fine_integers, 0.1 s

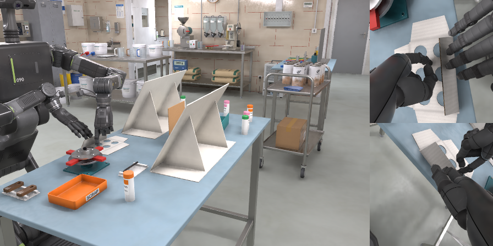R 316 0 887, -9 -3 -99, 94 33 -10, 30, tips 55 104 74, 27 143 96, 4 155 100, -18 145 97, -40 124 84. L 456 71 901, -23 42 -88, -43 77 48, 0, tips 33 -78 94, 29 -110 121, 5 -40 64, -10 -37 59, -22 -37 55. Base. Camera 1470 -910 1380, -49 82 -30, 86 52 -1
31559,27,88660,-17782,-25170,1280,3039,5519,10383,7399,2685,14318,9648,395,15526,9961,-1791,14461,9744,-4022,12426,8378,45599,7144,90141,7436,-28367,-7227,0,3287,-7768,9400,2887,-10997,12089,538,-4049,6380,-966,-3725,5892,-2213,-3727,5484,0,0,0

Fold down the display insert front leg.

30660,32,88538,-17772,-25134,1347,2996,5522,10385,7390,2692,14320,9643,293,15331,10154,-1812,14518,9711,-4067,12472,8382,45444,7255,89498,7402,-28206,-7610,0,3285,-7761,9397,2973,-11769,11806,535,-3999,6416,-959,-3754,5934,-2168,-3746,5452,-7,8,0
